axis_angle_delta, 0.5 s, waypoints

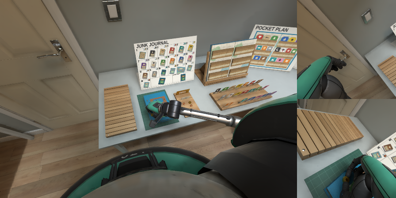R 342 -112 3, -1 0 -100, 89 45 -1, 5, tips 17 33 106, 19 60 108, 6 45 63, -10 43 56, -22 42 51. L 407 274 507, 0 0 -100, -100 0 0, 96, tips 15 12 123, 21 -106 124, 4 -106 125, -13 -107 122, -28 -104 102. Base. Head -14 54. Camera 83 -18 579, 54 -14 -83, -25 -97 1

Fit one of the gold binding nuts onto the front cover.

right position: -0.2 -0.1 -0.2; rotation: 0.00 0.00 -1.00 58.7; gripper: 0.0; thumb: 0.0 0.4 -0.2; index: 0.0 -0.8 -0.5; middle: 0.0 0.0 0.0; ring: 0.0 0.0 0.0; little: 0.0 0.0 0.0
left position: -0.1 0.0 0.0
base: 0.0 0.0 0.0
